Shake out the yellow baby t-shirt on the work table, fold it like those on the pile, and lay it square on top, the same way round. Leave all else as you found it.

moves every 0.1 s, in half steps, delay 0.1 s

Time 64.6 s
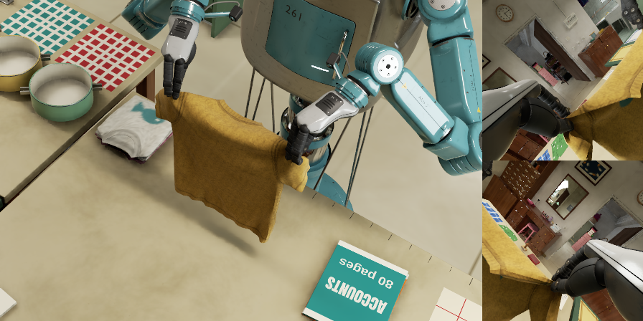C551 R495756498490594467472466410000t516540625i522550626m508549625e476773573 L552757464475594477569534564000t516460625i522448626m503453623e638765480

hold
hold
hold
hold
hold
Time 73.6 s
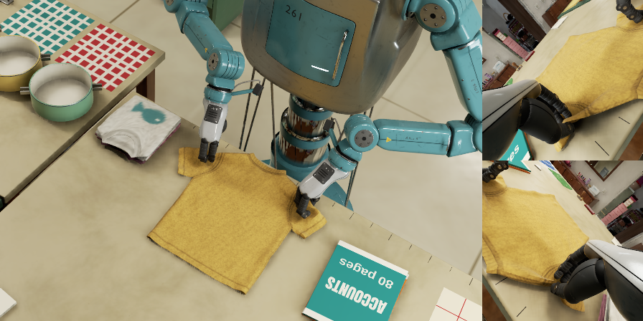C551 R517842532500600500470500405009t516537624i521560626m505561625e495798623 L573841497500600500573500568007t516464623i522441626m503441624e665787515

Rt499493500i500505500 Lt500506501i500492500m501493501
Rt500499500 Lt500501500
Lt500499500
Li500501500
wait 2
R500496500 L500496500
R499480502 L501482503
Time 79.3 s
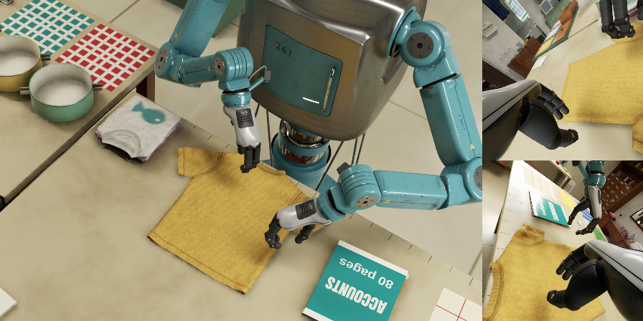C551 R537823514499600500533501405032t515524625i521569625m504570626e493818583 L558825462497600500599503512031t515476625i521430626m504430625e650795485

R567502454500476500500e495464433 L474504467500532500500
R569504454500478500500e520474436 L473506469499532502500
R572510453503480499500e539482443 L472510471499532502500
R575512452503478499500 L471512473499530502500
R577516451502478501500e540474446 L469516472499530502500
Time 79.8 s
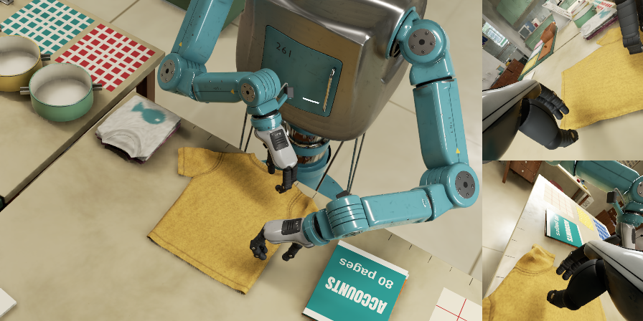C551 R556824502498600502552503414031t515524625i521569625m504570626e497811565 L551827454496600501598504482031t515476625i521430626m504430625e638794480

R579520452502478501500e526456437 L469520472500532500500
R579522447502478501500e518440431 L470522474500532500500
R575524447500480500500e521434434 L472522480499530502500
R561522456500484500500e523446449 L478518485499524502500
R543518470501490498500e521462466 L485512490497516501500
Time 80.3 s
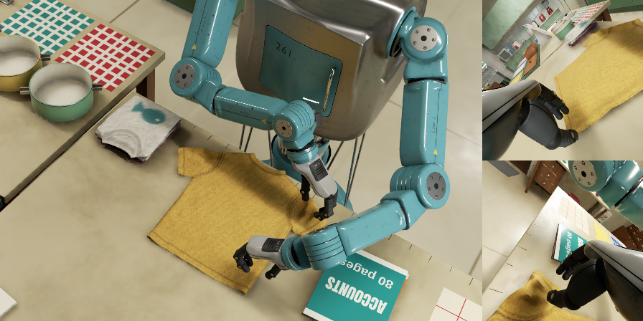C551 R574829490496600504566506425031t515524625i521569625m504570626e505799549 L544832448495600503591506458031t515476625i521430626m504430625e622792476

R521510484e510480485 L491506496498508499500
R507504495499498497500
L500500500500500500500
hold
hold
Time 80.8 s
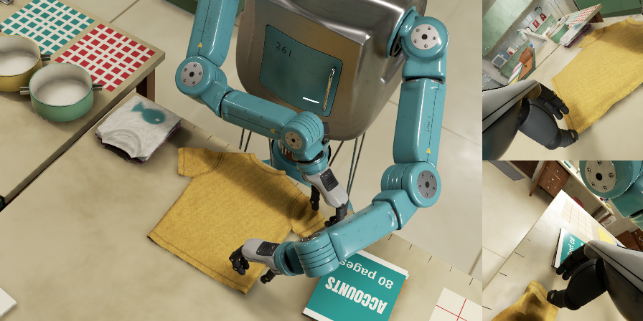C551 R580832486496600504570505429031t515524625i521569625m504570626e508793544 L542833446495600503587505451031t515476625i521430626m504430625e617790476

R500506500 L500506500
R500514500e495496497 L499514502
R500524500e493494497 L499522502
R501528498e496496498 L497526501
R503530499e500498500 L498526499
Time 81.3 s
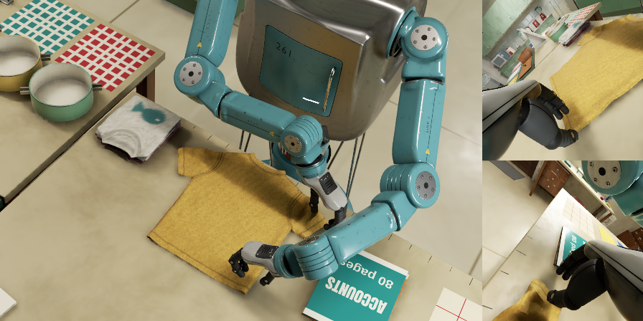C551 R580834486496600504570505429031t515524625i521569625m504570626e507793544 L542836446495600503587506451031t515476625i521430626m504430625e616791476

R502528501e500498500 L500526500
R502528501e498500499 L498526499
R502526501e498500499 L498526499
R500522500e500502500 L498520499
R499514497 L498514499
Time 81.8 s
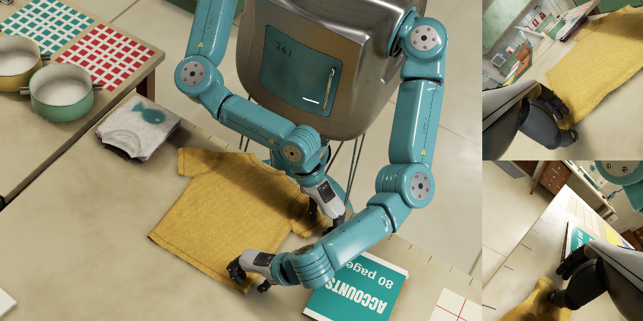C551 R581842486497600504570505429031t515524625i521569625m504570626e507793544 L541843446495600503587506451031t515476625i521430626m504430625e614793478

R500508500
hold
hold
hold
R498500499t500506500i500495500m500494500 Lt500494500i500507500m500505500
R496500500 L497504501
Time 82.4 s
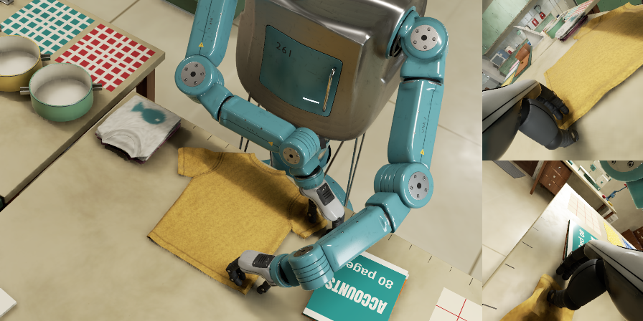C551 R581844486497600504570505429031t515524625i521569625m504570626e507793544 L541844446495600503587505451031t515476625i521430626m504430625e614793478

Rt500506500i500495500m500494500 L496504505t500494500i500507500m500505500
R496500503t500505500i500495500m500494500 L493504505t500494500i500507500m500505500
Rt500505500i500495500m500494500 L493504505t500494500i500507500m500505500
Rt500505500i500495500m500494500 L494506504t500494499i500508499m500505500
R499500502t500505500i500495500m500494500 L496506505t500493499i500508499m500505500
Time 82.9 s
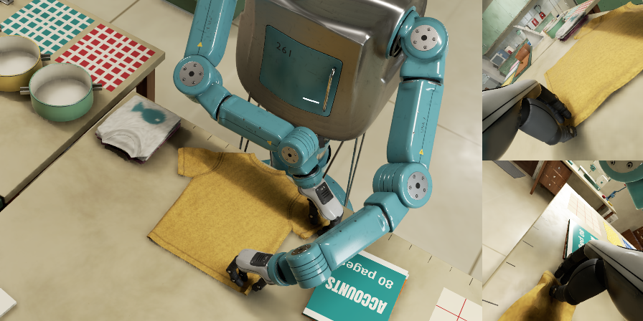C551 R580844486497600504570505429013t515533625i521561626m504559626e506793544 L540844447495600503587505451014t515469625i521442626m504439625e613793478

R496500503t500505500i500494500m500494500 L496504505i500507500m500505500
Rt500506500i500494500m500494500 L495504506t500495500i500506500m500505500
R497502501t500506500i500494500m500494500 L497504507t500496500i500506499m500505500
Rt500506499i500494499m500494499 L498504504t500495500m500505500
Rt500507499i500493498m500495499 Lt500493500m500505500
